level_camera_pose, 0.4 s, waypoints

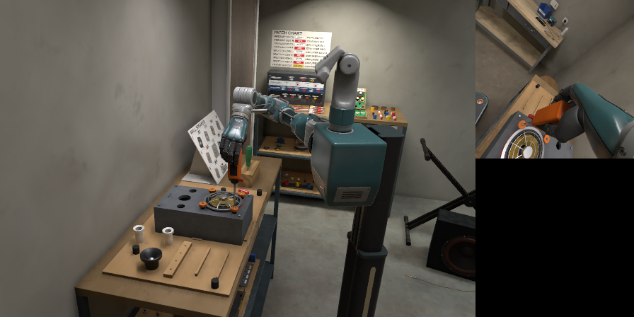R 8 500 1239, -8 100 0, -23 -2 -97, 36, tips 16 21 125, 21 71 125, 3 72 125, -13 70 120, -28 69 109. Base. Camera 836, 1 37 93, 100 -2 0
R502625560492600500477498403036t500500500i500500500m500500500r500500500l500500500 B500500500

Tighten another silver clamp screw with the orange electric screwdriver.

R502625560492600500477498403021t497533489i500482495m500491498r502494498
